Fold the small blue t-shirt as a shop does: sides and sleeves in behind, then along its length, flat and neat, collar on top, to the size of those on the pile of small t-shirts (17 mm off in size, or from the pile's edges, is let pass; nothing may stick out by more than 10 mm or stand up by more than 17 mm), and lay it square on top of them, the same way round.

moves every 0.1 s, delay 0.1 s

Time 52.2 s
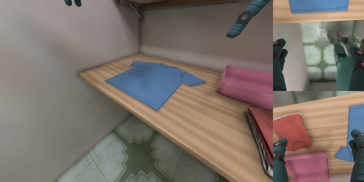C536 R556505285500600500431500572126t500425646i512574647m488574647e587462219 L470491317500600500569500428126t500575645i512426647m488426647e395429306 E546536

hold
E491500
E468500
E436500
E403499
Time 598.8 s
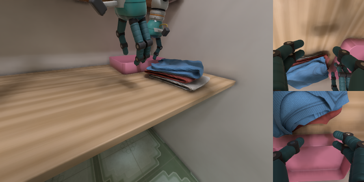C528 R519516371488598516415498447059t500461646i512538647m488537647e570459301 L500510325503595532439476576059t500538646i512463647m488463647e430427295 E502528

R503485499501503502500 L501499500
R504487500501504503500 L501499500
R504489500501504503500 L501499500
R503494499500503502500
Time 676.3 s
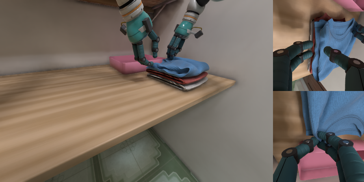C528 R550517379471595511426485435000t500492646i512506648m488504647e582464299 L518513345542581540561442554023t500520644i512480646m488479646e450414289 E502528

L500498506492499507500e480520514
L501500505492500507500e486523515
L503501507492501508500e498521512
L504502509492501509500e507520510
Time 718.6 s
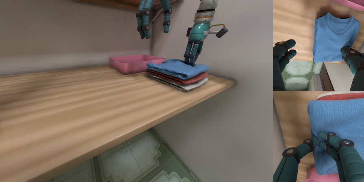C528 R566522358509598516423517439000t500491647i512507649m488506649e605459289 L520493344513598512574482564093t500555646i512446647m488445646e454421293 E502528

Rt500517493i500490494m500488494
Rt500523489i500486492m500484492
Rt500522488i500485492m500483491
hold
Rt500521489i500486493m500483492
R501500500t500512493i500493496m500491495
R503500501499500501500t500497497i500506498m500505497
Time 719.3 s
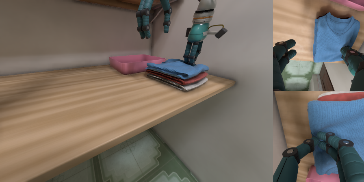C528 R566522358512598518423520439000t500493647i512505647m488506648e605458289 L520493344513598512574482564093t500555646i512446647m488445646e454421293 E502528

R504499503498500503500t500486499i500515500m500514499
R505499503498500503500t500484499i500517500m500516499
R503498503498500503500t500486501i500514501
R502497503497499503500t500494500m500506500
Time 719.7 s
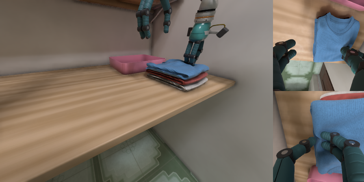C528 R567521359509598516422517439015t500483645i512515646m488516646e605458289 L520493344513598512574482564093t500555646i512446647m488445646e454421293 E502528

R501497503497499503500i500504500
R502496503497500503500i500501500
R501494502498500503500i500499500
R500492501498500503500
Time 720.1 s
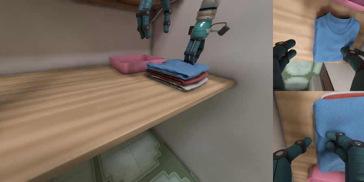C528 R568520360504599511422510438028t500477645i512523646m488521646e604459290 L520493344513598512574482564093t500555646i512446647m488445646e454421293 E502528

R499491501498500503500
R498491502498500502500
R497492502499500502500
R496493503499499502500
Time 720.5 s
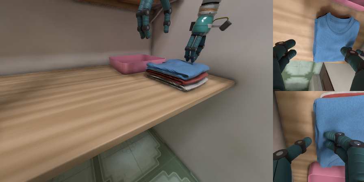C528 R567516361500600508422505438027t500477645i512522646m488521646e603458290 L520493344513598512574482564093t500555646i512446647m488445646e454421293 E502528

R497493504499499502500
R496494505499500502500
R496494506
R496494507500500502500
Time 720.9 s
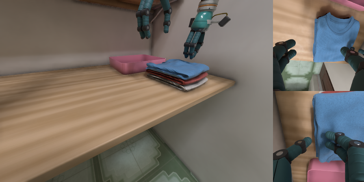C528 R565513363497600507422502437027t500477645i512522646m488521646e600457292 L520493344513598512574482564093t500555646i512446647m488445646e454421293 E502528

R496495506
R497497505500500501500
hold
hold
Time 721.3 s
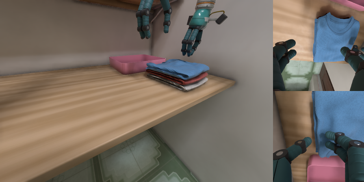C528 R564511365495600507422500437027t500477645i512522646m488521646e598457293 L520493344513598512574482564093t500555646i512446647m488445646e454421293 E502528

R500500500
hold
R500500501 Lt500498500i500504500m500505501
R498500504500500501500 L500504502t500490500i500512500m500513501
R495499506500500502500 L500508505499500500500t500490500i500512500m500513500
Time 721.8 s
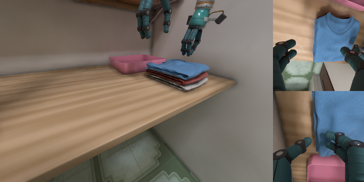C528 R564511366494600507422500437027t500477645i512522646m488521646e597457293 L520493344513598512574482564087t500553646i512449647m488449647e454421294 E502528

R493500508500500503500 L500510506499500501500t500491500i500512500m500511500
R493500508500499503500 L500511506499500501500t500494500i500512500m500512500
R492500508501499504500 L500513508t500495500i500512500m500512500
R492500509501500504500 L500513509499500501500t500495500i500512500m500512500
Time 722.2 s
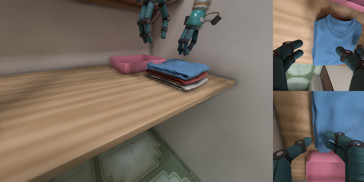C528 R560511369489599507423496436027t500477645i512522646m488521646e593458295 L520498347512599510575484565062t500543646i512464647m488464647e456426296 E502528

R492502510500500504500 L500514508t500492500i500512500m500512500
R493502511501499505500 L501514507499500501500t500488500i500511500m500511500
R492502510501499505500 L501514507t500488500i500505500m500506500
R493502509501500505500 L501513506500500501500t500488500i500505500m500505500
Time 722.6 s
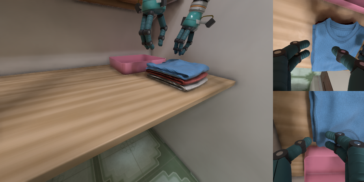C528 R557511373483598507424492436027t500477645i512522646m488521646e589459297 L520503350511599509575486565042t500534646i512476647m488476647e458430297 E502528

R494502508501500504500 L501515505500500502500t500498499m500503499
R495503508501500504500 L501515504t500493498i500508498m500508498
R495504508500500503500 L502514504499500501500t500498500i500501500m500501500
R494506507500499503500 L502514504t500491499i500504499m500505499
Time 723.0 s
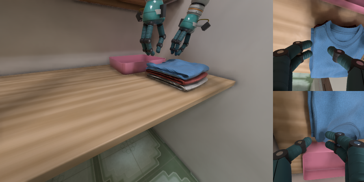C528 R554513377476597508425487436027t500477645i512522646m488521646e582461299 L521510352509599508575488565026t500525645i512482646m488482646e462436299 E502528

R495507505 L501513503t500499501i500497501m500497501
R498508503501500502500 L500512502t500499501
R499507502 L500511501500500501500t500501501
R501507501 L500510500
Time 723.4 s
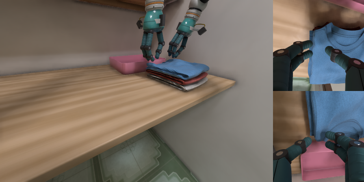C528 R553516379473596508426485435027t500477645i512522646m488521646e579463300 L521515353508599508575489565026t500523646i512480647m488480646e463439300 E502528

R500507500 L500510500
R500507500 L500509501
R500506500 L499507501
R500506500 L499505501
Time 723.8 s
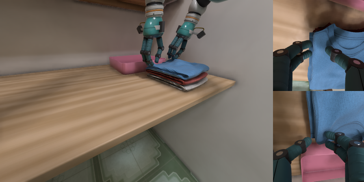C528 R553519379473596509426485435027t500477645i512522646m488521646e579464300 L521519354508599507575489565027t500523646i512479647m488479647e464442300 E502528

R500506500 L499505500
R499506500 L500504500
hold
R500501500 L500501500
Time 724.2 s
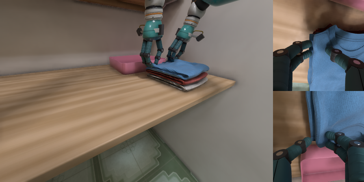C528 R552521379473596509426485435027t500477645i512522646m488521646e579466300 L521521354508599508575489565027t500523646i512479647m488479647e464443300 E502528

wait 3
Rt500504500i500496500m500497500 Lt500495500i500504500m500504500
R500500499m500496500 L501499501t500494500i500505500m500505500
Rt500504500i500495500 Lt500494500i500505500m500505500
Rt500504500i500495500m500496500 L502499501t500494500i500505500m500505500
